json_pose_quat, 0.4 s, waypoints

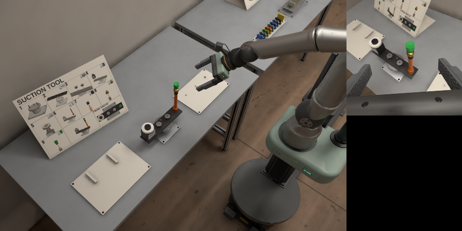R 233 -419 311, 52 -59 -62, -76 -65 0, 110. Base. Camera 971 69 1249, -45 -38 -81, -66 75 1
{"arm": {"position": [0.233, -0.419, 0.311], "rotation": [0.182, 0.818, -0.374, 0.398], "gripper": 0.110}, "base": [0.000, 0.000, 0.000]}

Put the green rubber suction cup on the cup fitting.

{"done": true}
